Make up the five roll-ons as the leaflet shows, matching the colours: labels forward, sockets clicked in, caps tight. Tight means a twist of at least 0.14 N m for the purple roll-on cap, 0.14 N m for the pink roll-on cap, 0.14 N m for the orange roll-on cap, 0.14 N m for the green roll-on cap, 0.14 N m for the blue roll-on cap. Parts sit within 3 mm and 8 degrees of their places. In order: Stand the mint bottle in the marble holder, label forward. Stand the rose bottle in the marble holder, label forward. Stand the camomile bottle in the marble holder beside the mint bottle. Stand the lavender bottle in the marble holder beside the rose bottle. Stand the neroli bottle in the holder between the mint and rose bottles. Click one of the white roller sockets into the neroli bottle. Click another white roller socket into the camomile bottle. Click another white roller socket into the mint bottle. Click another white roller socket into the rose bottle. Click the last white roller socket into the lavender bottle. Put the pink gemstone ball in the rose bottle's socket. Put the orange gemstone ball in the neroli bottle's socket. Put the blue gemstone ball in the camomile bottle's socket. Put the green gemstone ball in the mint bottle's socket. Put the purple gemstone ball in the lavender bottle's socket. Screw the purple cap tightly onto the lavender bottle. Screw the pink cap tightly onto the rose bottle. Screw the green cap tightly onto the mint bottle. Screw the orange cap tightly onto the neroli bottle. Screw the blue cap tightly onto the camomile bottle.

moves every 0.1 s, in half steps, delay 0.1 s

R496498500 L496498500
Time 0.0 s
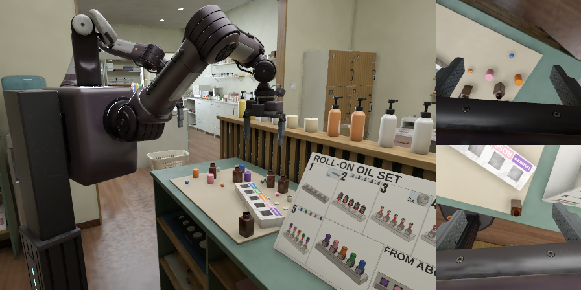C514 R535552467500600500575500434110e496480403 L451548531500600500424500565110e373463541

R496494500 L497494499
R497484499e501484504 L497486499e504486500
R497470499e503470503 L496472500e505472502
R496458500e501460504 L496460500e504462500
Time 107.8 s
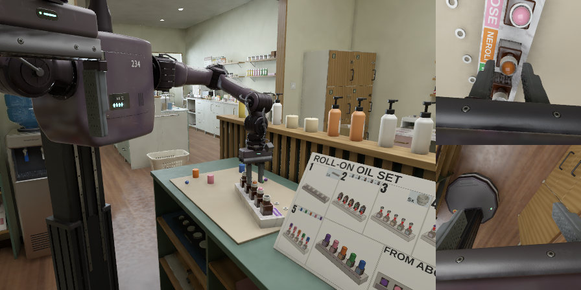C514 R458518316500600500457500410110e386447337 L533596494500600500405500468034e497500552

L493462505
L477458522500498500500
L450472548500494500500
L433490563500492500500
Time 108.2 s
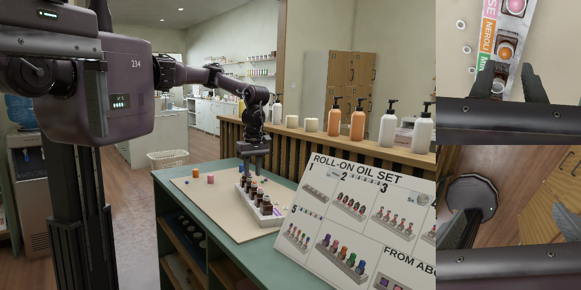C514 R458518316500600500457500410110e386447337 L531590496500600500405500468034e493499555

L427508570500492500500
L428516569500492500500e410490538
L430518568500492500500e405494531
L430518567500492500500
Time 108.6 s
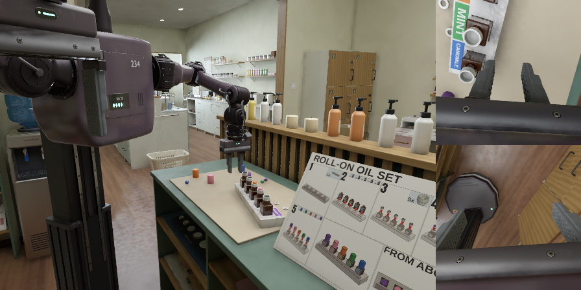C514 R458518316500600500457500410110e386447337 L514591513500600500408500461034e473496565

L428518567500492500500
L425518566500492500500
L425518566500492500500e402478496
L424516564500492500500e405476488
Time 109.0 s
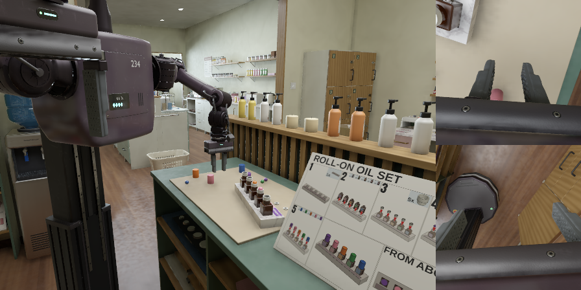C514 R458518316500600500457500410110e387447337 L498596528500600500410500456034e449492568

L425516562500492500500e411474481
L422518559500492500500e424460476
L419518556500492500500e451436474
L417520552500492500500e484422476
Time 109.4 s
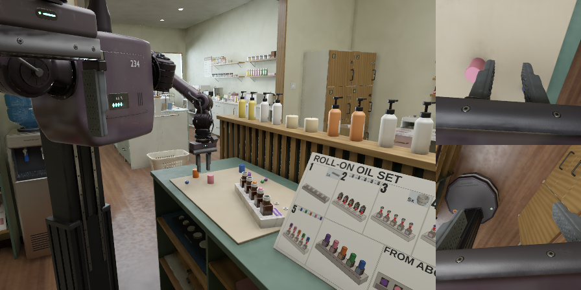C514 R458518316500600500457500410110e387447337 L481600541500600500413500450034e429485564

L418522548500492500500e505426481
L432524540500494500500e522448489
L453526527500496500500e530474499
L474520515e525492503
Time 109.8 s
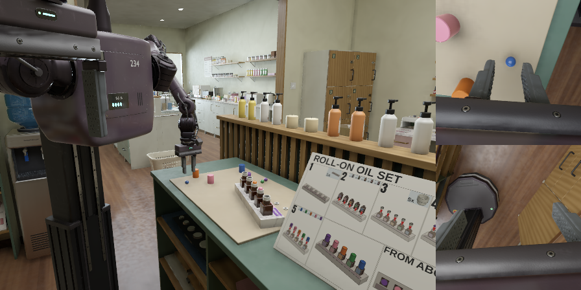C514 R458518316500600500457500410110e387447337 L467604550500600500416500446034e429470560

L490510506e510498503
Le503500501
hold
L497498499
L498508501e513504506
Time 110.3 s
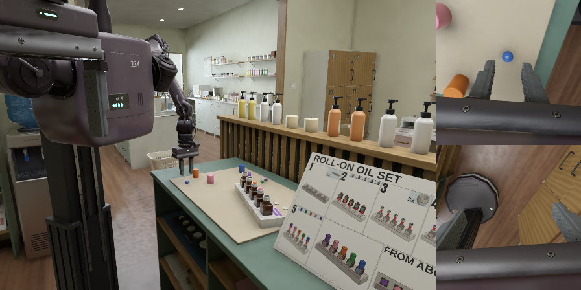C514 R458518316500600500457500410110e387447337 L463607552500600500416500445034e433469560

L499528503e538514515
L501542504e555522519
L501544502e559526518
L498534501e550520512
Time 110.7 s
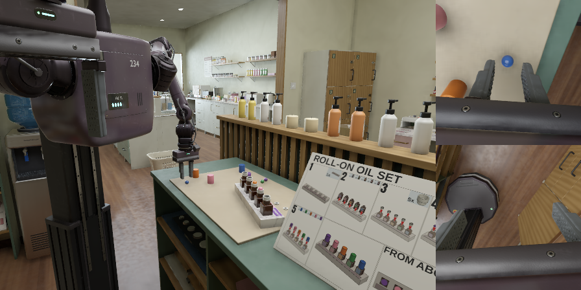C514 R458518316500600500457500410110e387447337 L463611552500600500416499445034e440472563

L498518501e535510506
L496506501501498497500e520502501
Le506500500
L497498499500500500500
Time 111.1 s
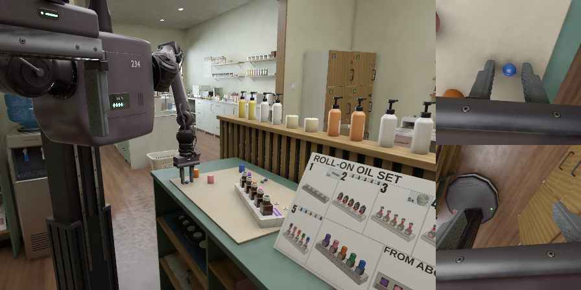C514 R458518316500600500457500410110e387447337 L464618553500600500417500445034e448475565

hold
L500500500500500500477
hold
hold
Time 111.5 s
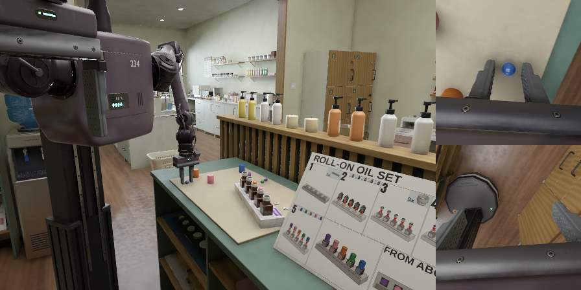C514 R458518316500600500457500410110e387447337 L464618552500600500417500445034e448475565

hold
hold
hold
hold
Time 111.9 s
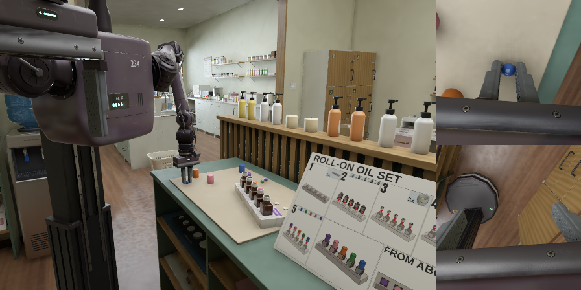C514 R458518316500600500457500410110e387447337 L464618552500600500417500445017e448475565

hold
L498500501500500500493
L498500501500500500504
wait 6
L499472498
L507446495
L529436486e473456481
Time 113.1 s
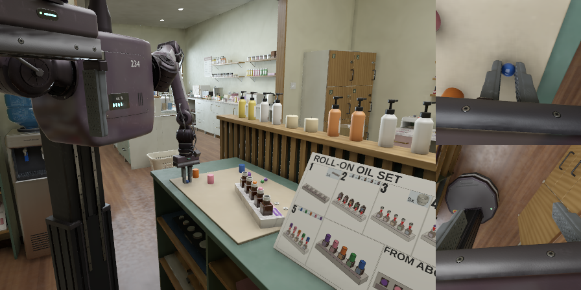C514 R458518316500600500457500410110e387447337 L464616552500600500417500445017e447473564

L558440473e484470487
L579452465e507492497
L588466461e522510506
L590472460e530522512
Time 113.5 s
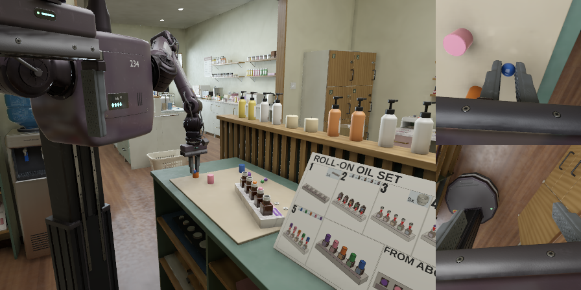C514 R458518316500600500457500410110e387447337 L476603547500600500417500445017e444466561

L590472462e536528514
L590472462e544534513
L590472460e549538511
L588472461e555540508
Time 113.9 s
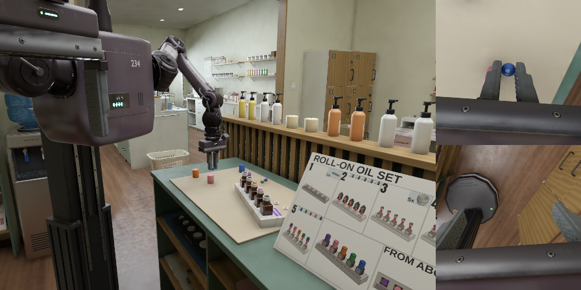C514 R458518316500600500457500410110e387447337 L494597539500600500417500445017e452472564

L590472460e559544507
L590472460
L584478462
L564494471
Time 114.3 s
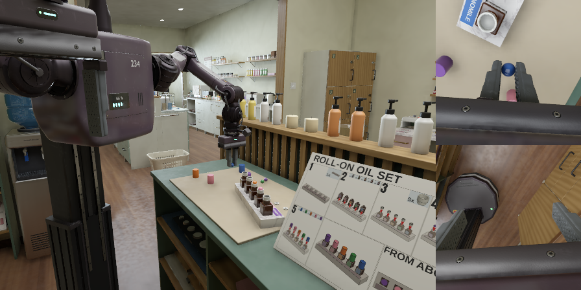C514 R458518316500600500457500410110e387447337 L516590529500600500417500445017e465481565

L541506479
L518506491
hold
hold
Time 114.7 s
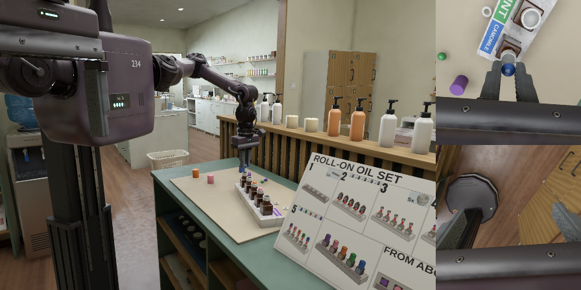C514 R458518316500600500457500410110e386447337 L527590524500600500417500445017e474488564

hold
hold
L500500500
L500506500
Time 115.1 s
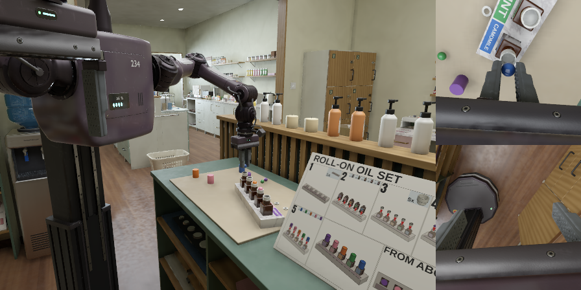C514 R458518316500600500457500410110e386447337 L527590524500600500417500445017e474488564

L497520499
L497526499
L496522500
L496514500
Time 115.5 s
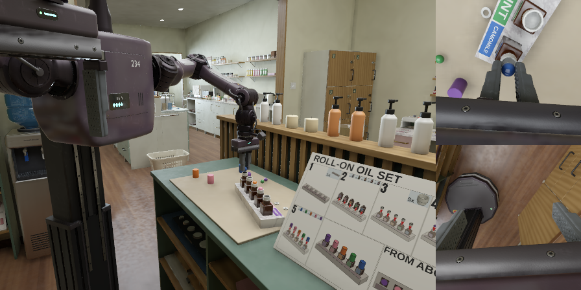C514 R458518316500600500457500410110e386447337 L527594524500600500417500445017e476489563

L498504501
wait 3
L498498501500500500517
hold
hold
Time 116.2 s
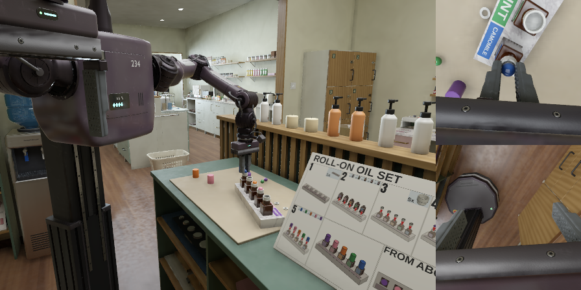C514 R458518316500600500457500410110e386447337 L527596524500600500417500445017e476489563

L497500499
hold
hold
L501486502500496500500
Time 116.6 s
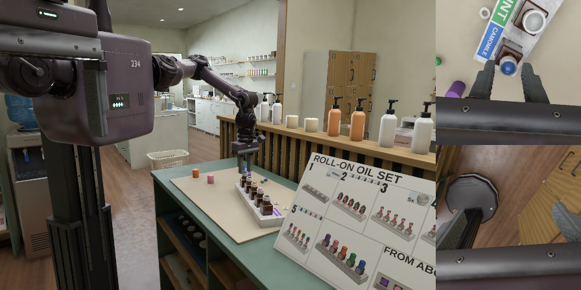C514 R458518316500600500457500410110e386447337 L527596524500600500417500445034e476489563

L506464509500488500500
L515460522500468500500
L529478540500442500500
L540500551500424500500
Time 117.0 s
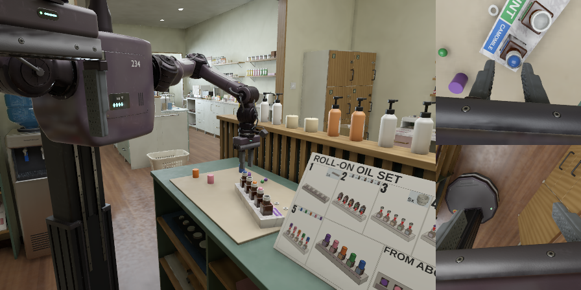C514 R458518316500600500457500410110e386447337 L528592526500600500421500439034e474488564

L543518554500420500500
L541530555500420500500
L541536555500420500500
L540540553502420499500
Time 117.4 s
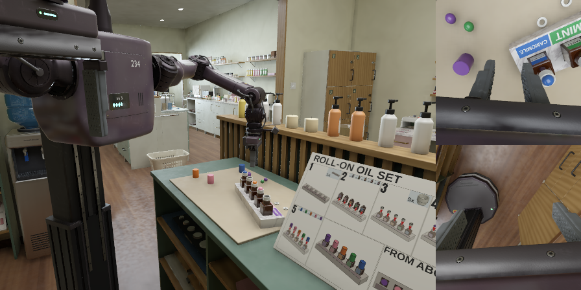C514 R458518316500600500457500410110e386447337 L539594538499600500475499403034e478491563

L540544553501420497500
L533542545501432497500
L523536532502454499500
L513524516502474499500
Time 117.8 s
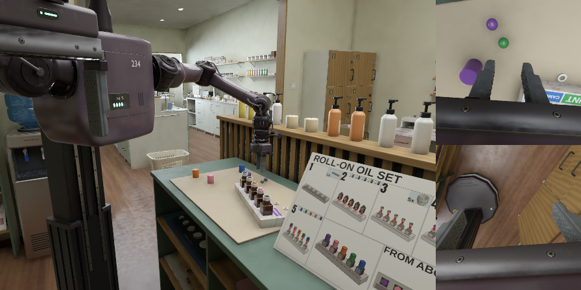C514 R458518316500600500457500410110e386447337 L548604550500600500533500405034e484497560

L502510506
L497500499499498498500
hold
hold
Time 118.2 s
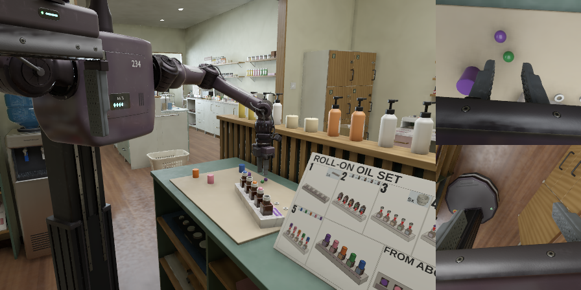C514 R458518316500600500457500410110e386447337 L550607552500600500544500410034e486499559

L497518499
L497536499
L499542498
L500538500
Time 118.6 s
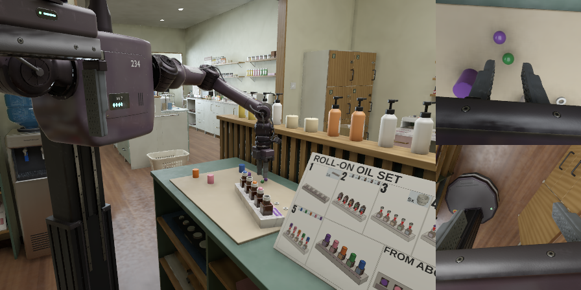C514 R458518316500600500457500410110e386447337 L550612552500600500544500410034e488501558

L497526499
L497510499
hold
L496498500
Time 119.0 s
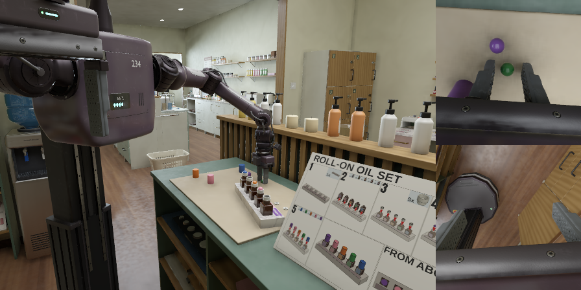C514 R458518316500600500457500410110e386447337 L550618552500600499544499410034e490504557

L496498500502500499477
hold
L498498501500500500500
hold
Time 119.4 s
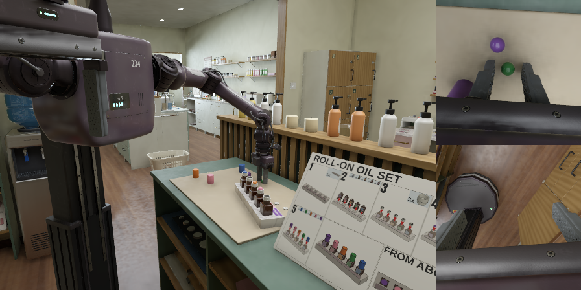C514 R458518316500600500457500410110e386447337 L550618552500600500544500410034e490504557

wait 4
L497498499500500500493
L497498499500500500504
hold
L495496498
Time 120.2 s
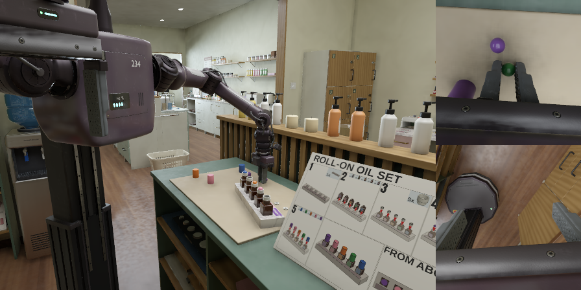C514 R458518316500600500457500410110e386447337 L550618552500600500544500410016e490504557

hold
L497498499
hold
hold
hold
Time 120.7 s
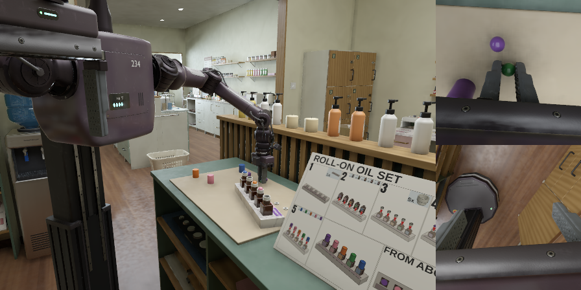C514 R458518316500600500457500410110e386447337 L550618551500600500544500410017e490504557

L497474499
L494448496
L490428487
L485418474
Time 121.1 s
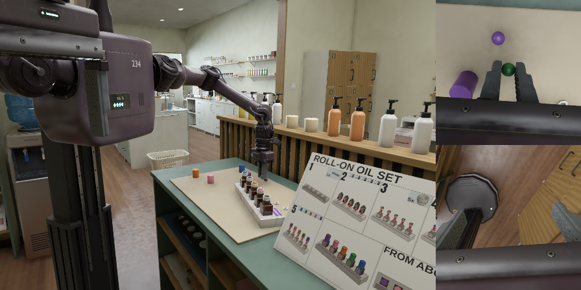C514 R458518316500600500457500410110e386447337 L549611551500600500544500410017e488501558

L479422457
L473432442
L466450430e484492508
L462466420
